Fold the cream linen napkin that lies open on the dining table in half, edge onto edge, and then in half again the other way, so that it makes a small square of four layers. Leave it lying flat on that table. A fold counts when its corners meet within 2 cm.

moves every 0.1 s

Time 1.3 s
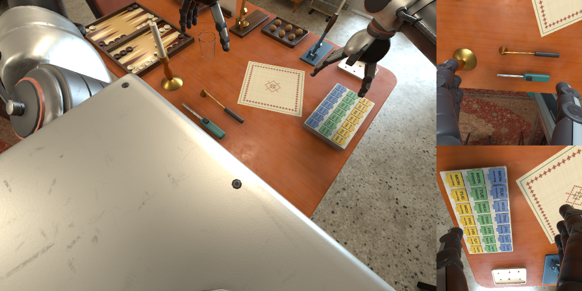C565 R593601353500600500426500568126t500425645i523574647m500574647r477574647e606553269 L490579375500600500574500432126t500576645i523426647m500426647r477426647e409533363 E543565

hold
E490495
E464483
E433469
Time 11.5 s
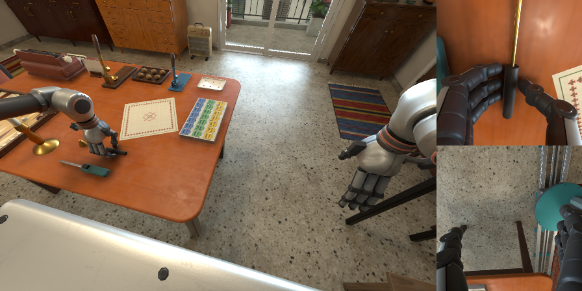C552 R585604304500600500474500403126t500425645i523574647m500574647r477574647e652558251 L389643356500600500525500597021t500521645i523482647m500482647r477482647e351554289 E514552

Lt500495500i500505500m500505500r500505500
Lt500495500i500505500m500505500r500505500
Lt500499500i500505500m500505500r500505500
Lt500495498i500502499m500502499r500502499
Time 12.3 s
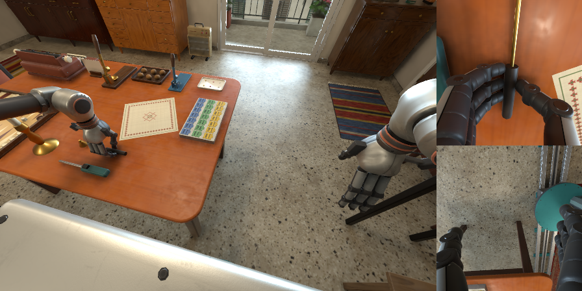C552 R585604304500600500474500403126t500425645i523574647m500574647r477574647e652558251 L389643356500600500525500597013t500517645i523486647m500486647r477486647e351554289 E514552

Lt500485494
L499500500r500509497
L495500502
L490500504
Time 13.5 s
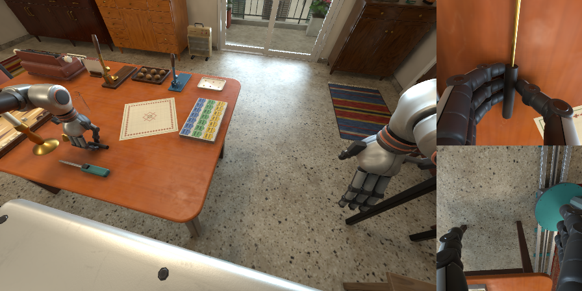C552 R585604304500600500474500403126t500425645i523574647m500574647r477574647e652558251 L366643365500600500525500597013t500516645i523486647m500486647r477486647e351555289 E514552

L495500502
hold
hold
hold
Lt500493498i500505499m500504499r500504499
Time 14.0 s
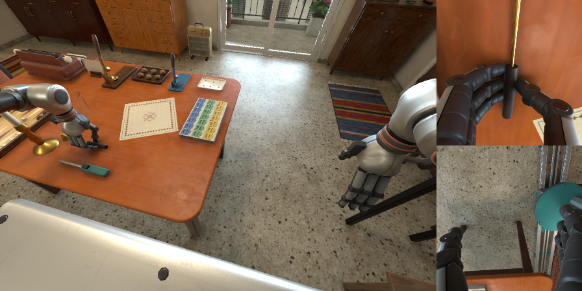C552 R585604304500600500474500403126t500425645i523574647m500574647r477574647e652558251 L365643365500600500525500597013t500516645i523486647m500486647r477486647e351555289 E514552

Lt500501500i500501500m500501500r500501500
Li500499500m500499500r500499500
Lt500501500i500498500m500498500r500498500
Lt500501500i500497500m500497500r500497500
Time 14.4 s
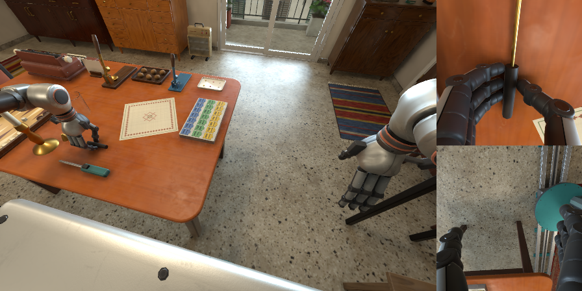C552 R585604304500600500474500403126t500425645i523574647m500574647r477574647e652558251 L365643365500600500525500597017t500519645i523484647m500484647r477484647e351555289 E514552

Lt500502500i500497500m500497500r500497500
Lt500509500i500491500m500491500r500491500
Lt500514500i500486500m500486500r500486500
Lt500518500i500482500m500483500r500483500
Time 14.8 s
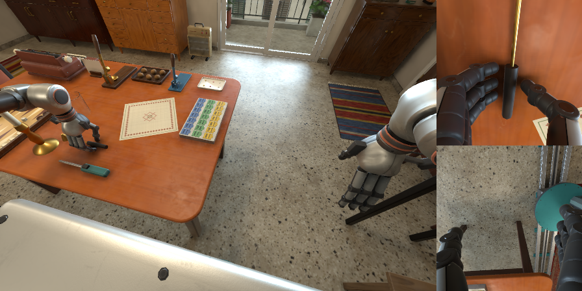C552 R585604304500600500474500403126t500425645i523574647m500574647r477574647e652558251 L365643365500600500525500597035t500527645i523474647m500474647r477474647e351555289 E514552

Lt500519500i500482500m500482500r500482500
Lt500513499i500487499
hold
hold
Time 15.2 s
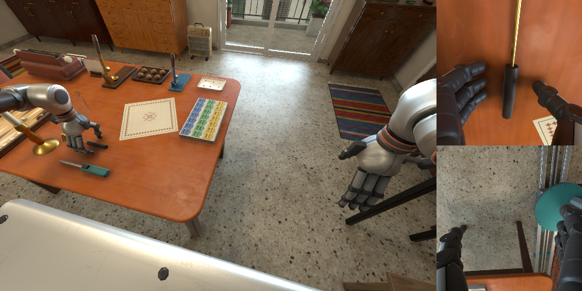C552 R585604304500600500474500403126t500425645i523574647m500574647r477574647e652558251 L365643365500600500525500597064t500542645i523460647m500460647r477460647e351555289 E514552

Lt500501500i500499500
L500496500
L500490500
L503479503
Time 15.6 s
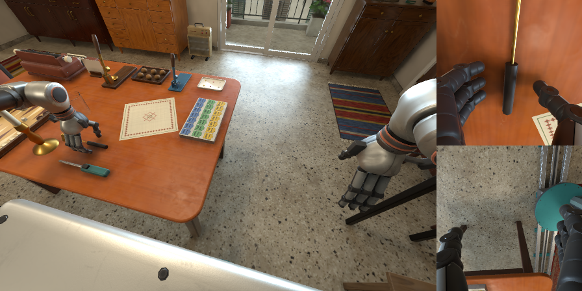C552 R585604304500600500474500403126t500425645i523574647m500574647r477574647e652558251 L366640365500600500525500597065t500543645i523459647m500459647r477459647e351555288 E514552

L509466508
L518467516500498500500
L528479526500493500500
Re500501500 L533491532500490500500e518490535
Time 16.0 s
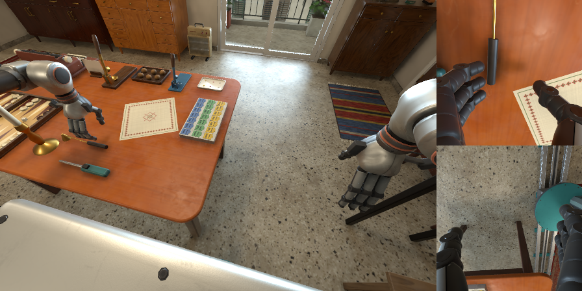C552 R585604304500600500474500403126t500425645i523574647m500574647r477574647e652558251 L375628374500600500519500598065t500543645i523459647m500459647r477459647e353552293 E514552

L535498534500489500500e522491538
L536499534500488500500e525492538
L536500533500488500500
L536500534501488500500
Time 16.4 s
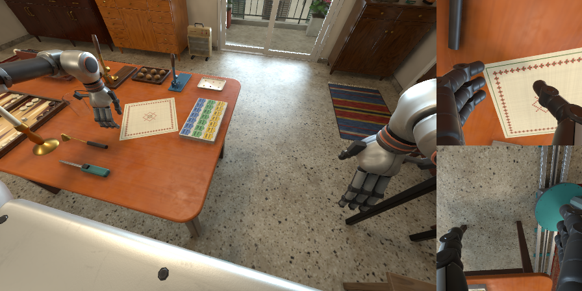C552 R585604304500600500474500403126t500425645i523574647m500574647r477574647e652558251 L390628389500600500500500600065t500543645i523459647m500459647r477459647e364549310 E514552

L535500534501488500500
L535500533500488500500
L535501533500488500500
L532505530501490500500
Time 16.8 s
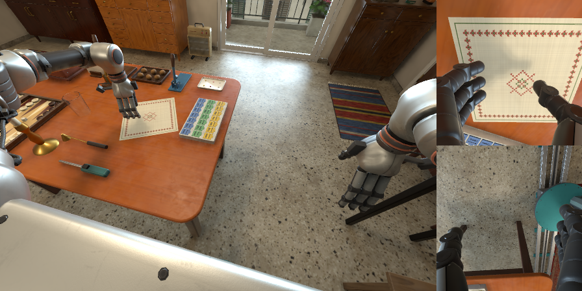C552 R585604304500600500474500403126t500425645i523574647m500574647r477574647e652558251 L406628403500600500482500598065t500543645i523459647m500459647r477459647e379550325 E514552

L525510523501492500500
L515512514501495500500
L506511506
L501507502
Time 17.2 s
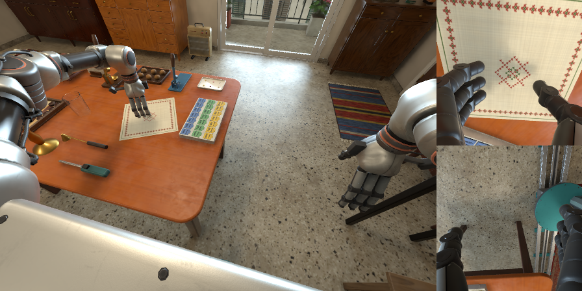C552 R585604304500600500474500403126t500425645i523574647m500574647r477574647e652558251 L412633409500600500476500597065t500543645i523459647m500459647r477459647e388553332 E514552

L500504500
hold
hold
hold
L501500501t500505500i500495500m500494500r500494500
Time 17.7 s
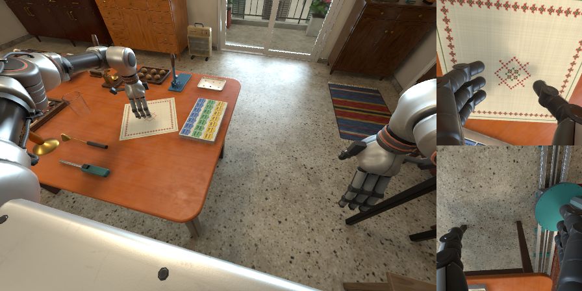C552 R585604304500600500474500403126t500425645i523574647m500574647r477574647e652558251 L412634409500600501476499597066t500543645i523459647m500459647r477459647e388554332 E514552

L501502501t500511500i500489500m500489500r500489500
L502505501t500516500i500484500m500484500r500484500
L502506502t500520500i500482500m500482499r500482499
L502507503499500500500t500520500i500481500m500481499r500481499
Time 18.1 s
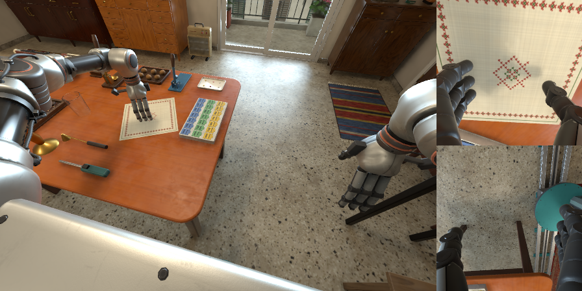C552 R585604304500600500474500403126t500425645i523574647m500574647r477574647e652558251 L412636410500600500476500597100t500559645i523441647m500442647r477442647e390555332 E514552

L502508502t500519500i500483500m500483500r500482499
L502508501t500512500i500488500m500488500
L501507502t500506500m500494500
L501507501t500504500i500498500
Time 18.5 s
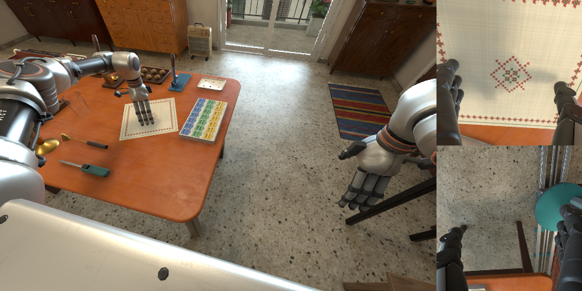C552 R585604304500600500474500403126t500425645i523574647m500574647r477574647e652558251 L413639410500600500476500597126t500574645i523426647m500426647r477426646e392557334 E514552

L501508500
L501506500
L500504501500501500500
L500505501t500499500
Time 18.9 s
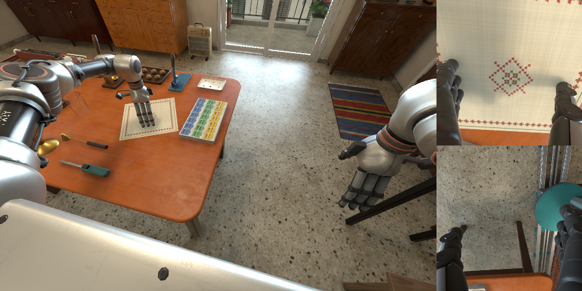C552 R585604304500600500474500403126t500425645i523574647m500574647r477574647e652558251 L413642411500600499477501597126t500576645i523426647m500426647r477426646e393559334 E514552

L500506500
L500505500
L500504500
hold
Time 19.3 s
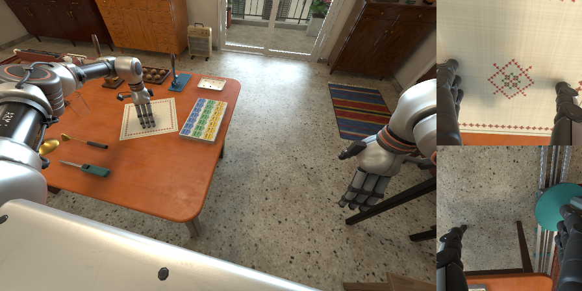C552 R585604304500600500474500403126t500425645i523574647m500574647r477574647e652558251 L413643411500600500477500597126t500575645i523426647m500426647r477426646e393560334 E514552

hold
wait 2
L499501497
L498501494499499500500t500500499
L497500490
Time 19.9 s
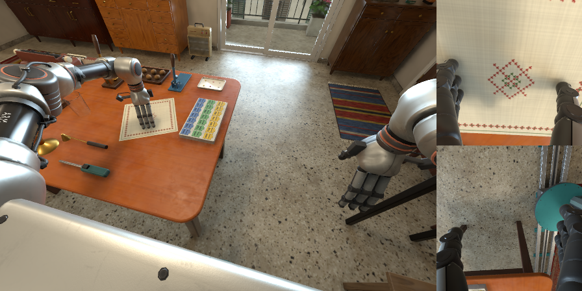C552 R585604304500600500474500403126t500425645i523574647m500574647r477574647e652558251 L413643409500600500477500597126t500576645i523426647m500426647r477426646e392559334 E514552

L495500485500499500500
L494500481500498500500
L495500479
L496500479500497500500
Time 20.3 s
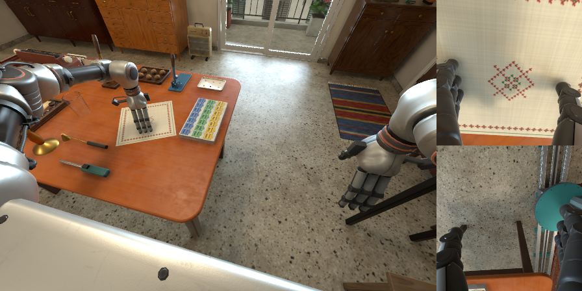C552 R585604304500600500474500403126t500425645i523574647m500574647r477574647e652558251 L411643402500600500475500597126t500575644i523426647m500426647r477426646e384557329 E514552

L498500479499496500500t500500501e484492488
L499500478499496499500e485491489
L500500479500495499500e485495489
L501500479500495500500
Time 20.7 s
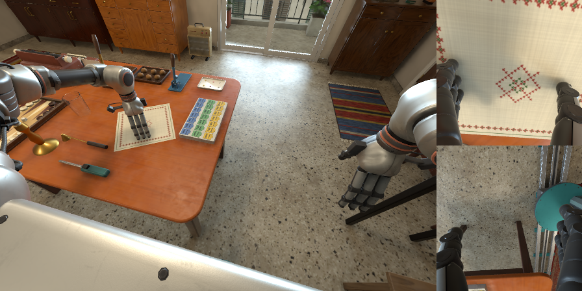C552 R585604304500600500474500403126t500425645i523574647m500574647r477574647e652558251 L410643392500600500468500595126t500576645i523426647m500426647r477426646e377554323 E514552

L503500479499495500500
L505500479499495500500
L505500479500495500500
L506500479500496500500
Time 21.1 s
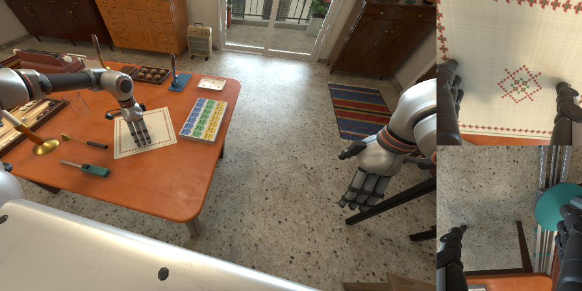C552 R585604304500600500474500403126t500425645i523574647m500574647r477574647e652558251 L412643383500600500461500592126t500576645i523426647m500426647r477426646e371552318 E514552

L507500480499496500500
L508500480
L509500480500499499500
L510501479500499499500
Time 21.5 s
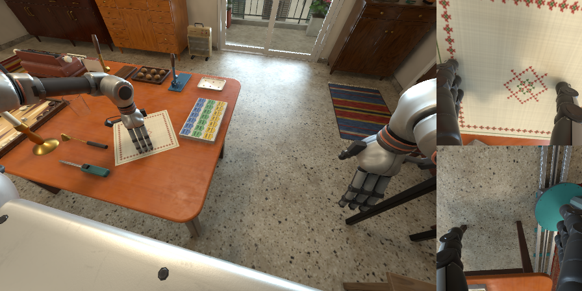C552 R585604304500600500474500403126t500425645i523574647m500574647r477574647e652558251 L416643374500600500457500590126t500576645i523426647m500426647r477426646e368552315 E514552

L510501480
L510500480
L509500480
L510501480
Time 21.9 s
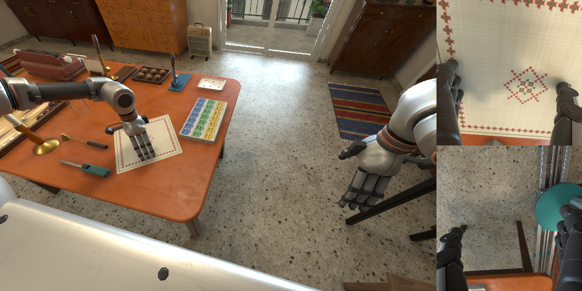C552 R585604304500600500474500403126t500425645i523574647m500574647r477574647e652558251 L420643365500600500457500590126t500576645i523426647m500426647r477426646e365552312 E514552

L510500479e499496497
L510500479t500499500
L509501480
L509501480
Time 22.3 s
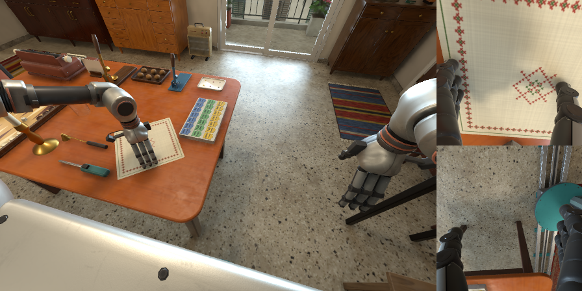C552 R585604304500600500474500403126t500425645i523574647m500574647r477574647e651558251 L424643356500600500457500590126t500575645i523426647m500426647r477426646e364551310 E514552

L510501480
L510500480499499500500
L510500480t500501500
L510501480500499500500t500501500
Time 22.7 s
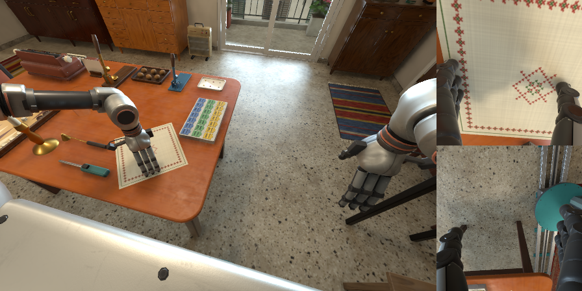C552 R585604304500600500474500403126t500425645i523574647m500574647r477574647e652558251 L429643347500600499456501590126t500576645i523426647m500426647r477426646e363551309 E514552

L511501480500498500500t500499500
L511500481
L511500481499498500500t500499500
L511501481500498500500
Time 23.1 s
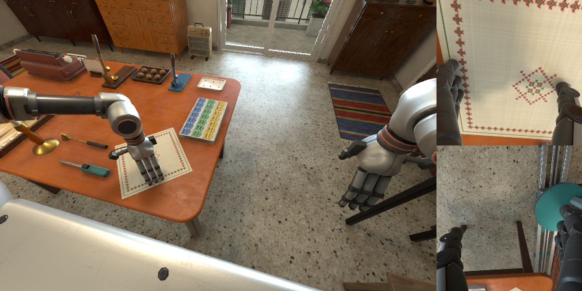C552 R585604304500600500474500403126t500425645i523574647m500574647r477574647e652558251 L434643338500600499453501588126t500576645i523426647m500426647r477426646e363551310 E514552

L512501481500498500500
L514500482499498500500
L516501484500497500500
L518501488e512496514
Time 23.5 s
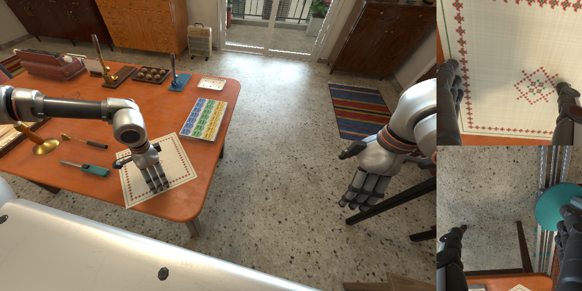C552 R585604304500600500474500403126t500425645i523574647m500574647r477574647e652558251 L440643330500600500450500587126t500576644i523426647m500426647r477426646e366552313 E514552

L520500490
L521501492
L521501494
L522500495
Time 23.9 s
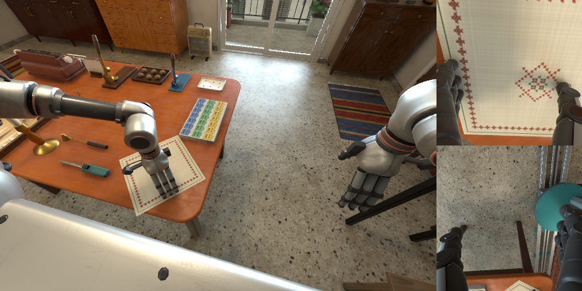C552 R585605304500600500474500403126t500425645i523574647m500574647r477574647e652558251 L449644326500600500450500586126t500576645i523426647m500426647r477426646e373551320 E514552

L522501495
L518501495
L514500496i500501500
L509501497
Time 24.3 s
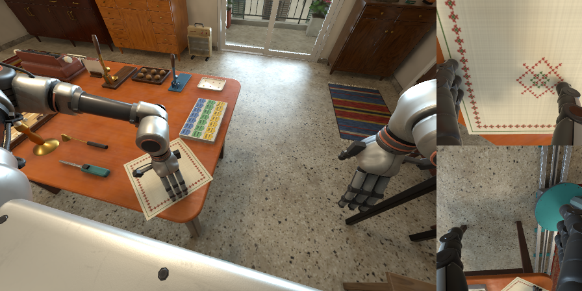C552 R585605304500600500474500403126t500425645i523574647m500574647r477574647e651558251 L457644324500600499450500586126t500576644i523426647m500426647r477426646e381552327 E514552

L505501498e506499504
Le503497502
hold
Lt500499501
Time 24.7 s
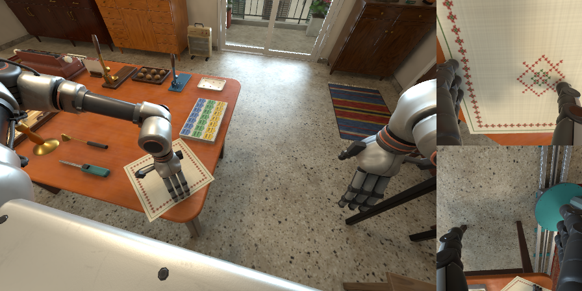C552 R585604304500600500474500403126t500425645i523574647m500574647r477574647e652558251 L458644324500600500450500586126t500576645i523426647m500426647r477426646e382551328 E514552

hold
Lm500499500
L500501501499500499500
L500502500
L501502499
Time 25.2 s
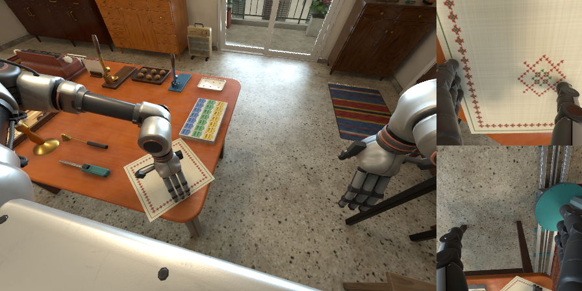C552 R585604304500600500474500403126t500425645i523574647m500574647r477574647e652558251 L458644324501600499450501586126t500577645i523426647m500425647r477426646e382551328 E514552

L503502497499502500500m500501500
L506502493499503500500t500497501
L508501490499504499500
L508501488499505499500i500499500
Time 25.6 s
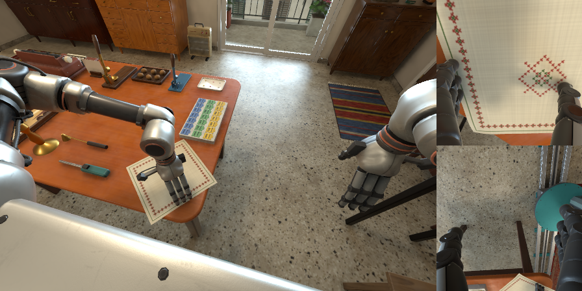C552 R585604304500600500474500403126t500425645i523574647m500574647r477574647e651558251 L461644320501600499454501589126t500577644i523426647m500426647r477426646e385552330 E514552

L509502488499505500500t500496502
L509502488499504500500t500495502
L509501489499504499500i500501500
L506501491499504499500t500494502
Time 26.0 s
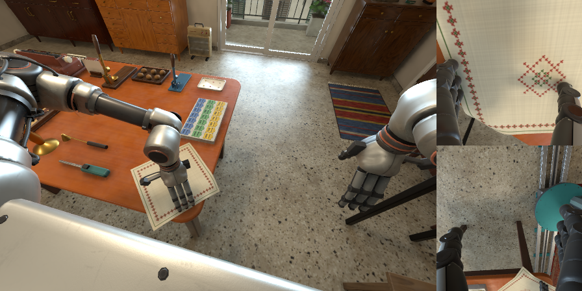C552 R585604304500600500474500403126t500425645i523574647m500574647r477574647e651558251 L465644316500600499459501591126t500577644i523426647m500426647r477426646e389553333 E514552

L504502494
L502502497499501500500
Lt500495502i500499500
Lt500495502
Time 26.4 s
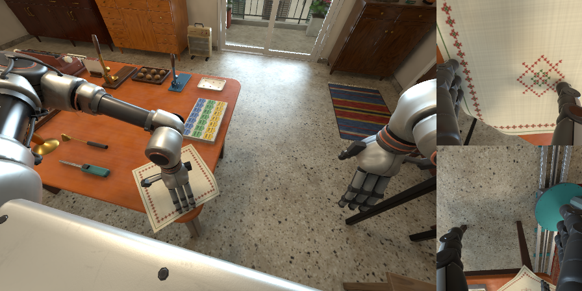C552 R585604304500600500474500403126t500425645i523574647m500574647r477574647e651558251 L466644315500600499460501592126t500576644i523426647m500426647r477426646e391553334 E514552

hold
hold
hold
hold
L499494500t500494501i500503500m500503500r500504500
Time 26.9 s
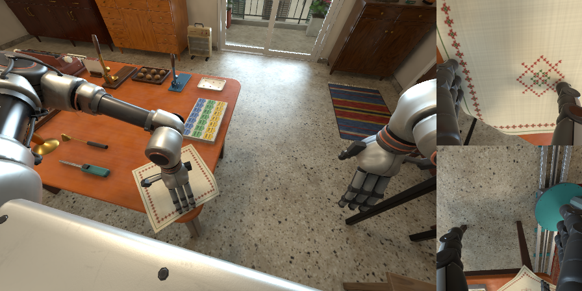C552 R585604304500600500474500403126t500425645i523574647m500574647r477574647e652558251 L466643314500600499461501592126t500575645i523426647m500426647r477426646e391553334 E514552

L498485501t500490501i500509500m500508500r500509500e493489496
L492471505499501500500t500489500i500512500m500512500r500513500e483481490
L484462508500502500500t500491499i500511500m500511500r500512500e471479481
L472468514500505500500t500493499i500511500m500511500r500512500e460484471
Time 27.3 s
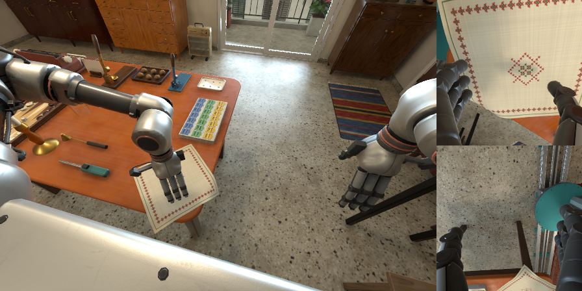C552 R585604304500600500474500403126t500425645i523574647m500574647r477574647e651558251 L460630317501600499463501593106t500563645i523439647m500439647r477440647e384546329 E514552

L461481520500508500500t500494499i500511499m500511499r500512500e453494462
L456492523500510500500t500494500i500511500m500511500r500512500e456502459
L454499523500510500500t500494500i500511500m500511500r500512500e461507458
L454501523500510501500t500493500i500512500m500512500r500512500e465509459
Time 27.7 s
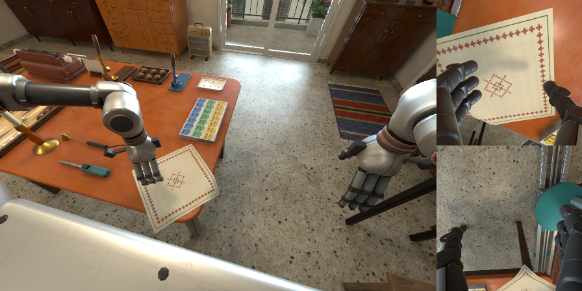C552 R585604304500600500474500403126t500425645i523574647m500574647r477574647e652558251 L441627327501600498477502597087t500557645i523452647m500452647r477455647e365546311 E514552

L454500523500510501500t500491500i500512500m500512500r500512500e472509462
L454500524500509501500t500490500i500512500m500512500r500512500e477508465
L454501524501509501500t500490500i500512500m500511500r500505500e481508468
L455501523501510500500t500490500i500505500m500505500r500505500
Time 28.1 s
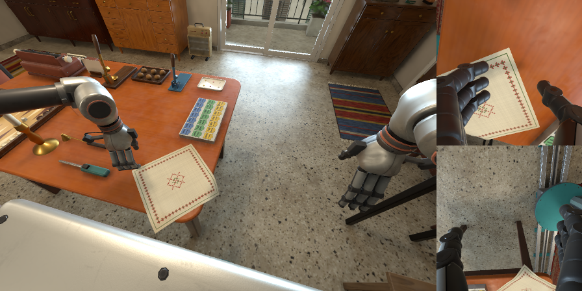C552 R585604304500600500474500403126t500425645i523574647m500574647r477574647e652558251 L421627337501600498491502600064t500547645i523466647m500466647r477466647e354550295 E514552

L454501523501510500500t500490500i500505500m500505500r500503500
L454501523501510501500t500490500
L454501524501509501500t500497500i500501500m500501500r500501500
L455501524500509501500t500487498i500508499m500508499r500508499
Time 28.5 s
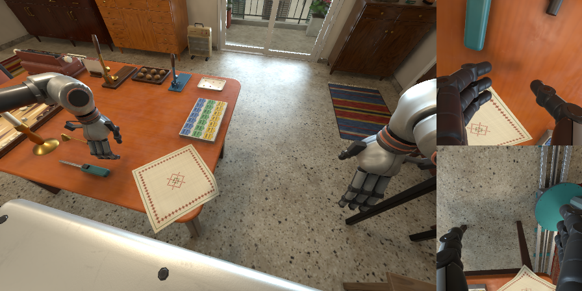C552 R585604304500600500474500403126t500425645i523574647m500574647r477574647e652558251 L401627347501600498506502600053t500539645i523468647m500468647r477468647e350553285 E514552

L455501524500510501500t500498500i500501500m500501500r500501500
L455502524501510501500t500495500
L455504523501509501500
L456510523501508501500t500498500
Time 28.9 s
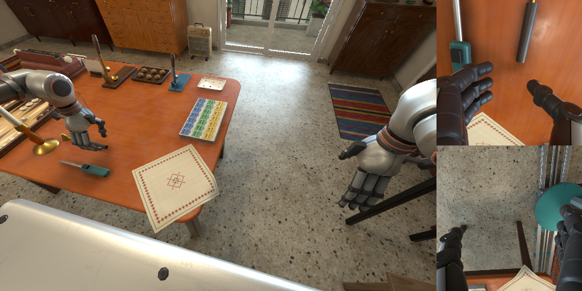C552 R585604304500600500474500403126t500425645i523574647m500574647r477574647e652558251 L381629357501600498520501598046t500534645i523470647m500470647r477470647e349554283 E514552

L458516522501507501500
L466518518501504501500
L476517514
L485513509
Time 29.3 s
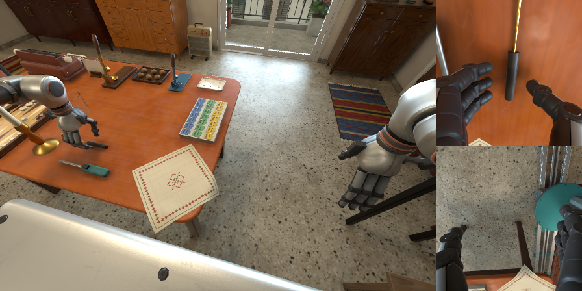C552 R585604304500600500474500403126t500425645i523574647m500574647r477574647e652558251 L367636364501600499525501597046t500533645i523470647m500470647r477469647e350554287 E514552

L491508505
L496504502
hold
hold
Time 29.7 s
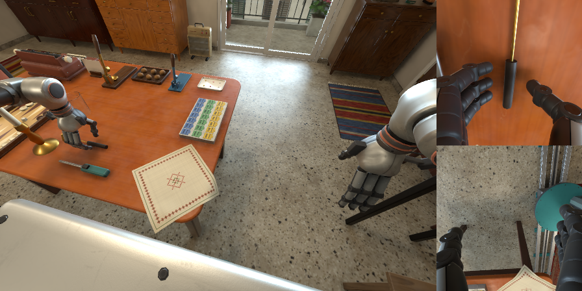C552 R585604304500600500474500403126t500425645i523574647m500574647r477574647e652558251 L365638365500600499525501597046t500533645i523470647m500470647r477469647e351554288 E514552

L500504500t500497500i500503500m500503500r500503500
L501508500t500495500i500505500m500505500r500505500
L501510499501501500500t500495500i500505500m500505500
L500510499t500495500i500505500m500505500r500505500
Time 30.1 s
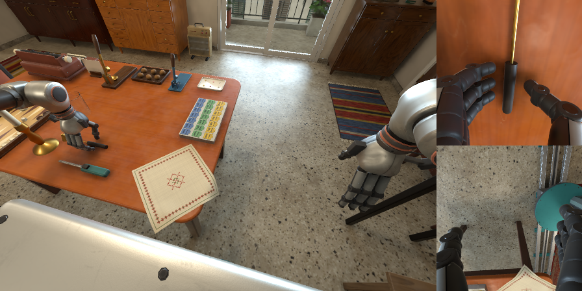C552 R585604304500600500474500403126t500425645i523574647m500574647r477574647e652558251 L366641365500600500526500597037t500529645i523474647m500474647r477474647e351554288 E514552

L500507500t500495500i500505500m500505500r500505500
L501504501t500495500i500505500m500505500r500505500
L500502500t500495500i500505500m500505500r500505500
Lt500495500i500505500m500505500r500505500
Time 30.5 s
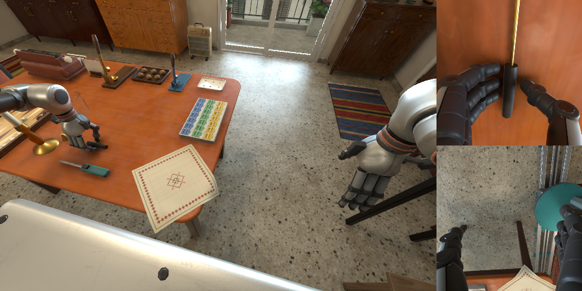C552 R585604304500600500474500403126t500425645i523574647m500574647r477574647e652558251 L366643365500600500526500597027t500524645i523480647m500479647r477479647e351555289 E514552

Lt500495500i500505500m500505500r500505500
Lt500495500i500505500m500505500r500505500
Lt500495500i500505500m500505500r500505500
Lt500495500i500505500m500505500r500505500
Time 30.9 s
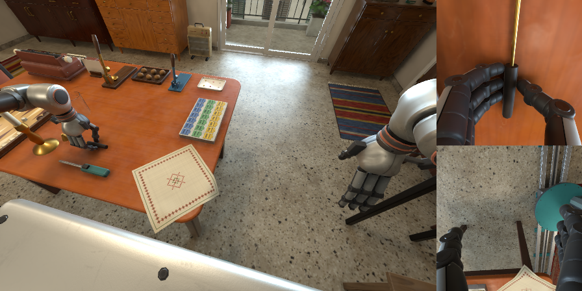C552 R585604304500600500474500403126t500425645i523574647m500574647r477574647e652558251 L366643365500600500526500597016t500519645i523485647m500485647r477485647e351555289 E514552

Lt500495500i500506500m500505500r500505500
Lt500498500i500501500m500501500r500501500
Lt500493497i500503498m500503498r500502498
Lt500487494i500506497m500505497r500505497
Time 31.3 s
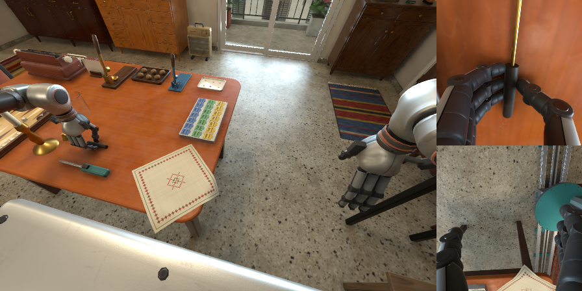C552 R585604304500600500474500403126t500425645i523574647m500574647r477574647e652558251 L366643365500600500526500597014t500518645i523486647m500486647r477486646e351555289 E514552

Lt500484493i500508497m500508497r500507497
Li500508497
Lr500508497
Lm500508497
L501500500
L505500498
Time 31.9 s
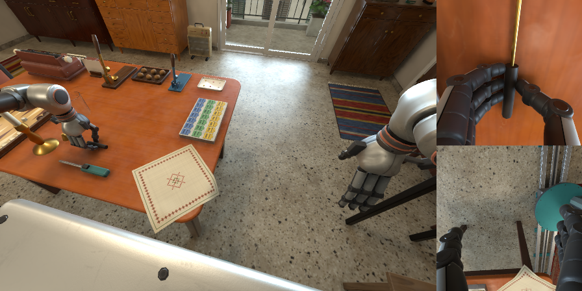C552 R585604304500600500474500403126t500425645i523574647m500574647r477574647e652558251 L366643365500600500526500597013t500517645i523486647m500486646r477486646e351555289 E514552

L510500496
L519499493
L527500490
L531500488
